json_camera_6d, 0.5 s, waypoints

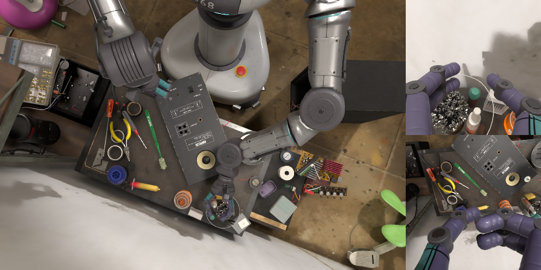R -100 -89 620, 0 8 100, 93 36 -3, 0, tips 0 0 96, 8 7 72, -8 7 72. L 35 199 826, -21 92 32, -97 -22 2, 22, tips 0 17 96, 8 -17 97, -8 -16 97. Camera 989, 0 -8 -100
{"right": {"position": [-0.100, -0.089, 0.620], "rotation": [0.362, -0.929, 0.077, 0.932, 0.361, -0.034], "gripper": 0.000, "thumb": [0.000, 0.000, 0.096], "index": [0.008, 0.007, 0.072], "middle": [-0.008, 0.007, 0.072]}, "left": {"position": [0.035, 0.199, 0.826], "rotation": [-0.088, 0.309, -0.947, -0.975, -0.223, 0.018], "gripper": 0.022, "thumb": [0.000, 0.017, 0.096], "index": [0.008, -0.017, 0.097], "middle": [-0.008, -0.016, 0.097]}}

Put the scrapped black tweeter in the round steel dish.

{"right": {"position": [-0.100, -0.089, 0.620], "rotation": [0.362, -0.929, 0.078, 0.932, 0.361, -0.034], "gripper": 0.000, "thumb": [0.000, 0.000, 0.096], "index": [0.008, 0.007, 0.072], "middle": [-0.008, 0.007, 0.072]}, "left": {"position": [0.058, 0.178, 0.803], "rotation": [-0.016, 0.411, -0.911, -0.992, -0.122, -0.037], "gripper": 0.026, "thumb": [0.000, 0.019, 0.096], "index": [0.008, -0.018, 0.097], "middle": [-0.008, -0.018, 0.097]}}
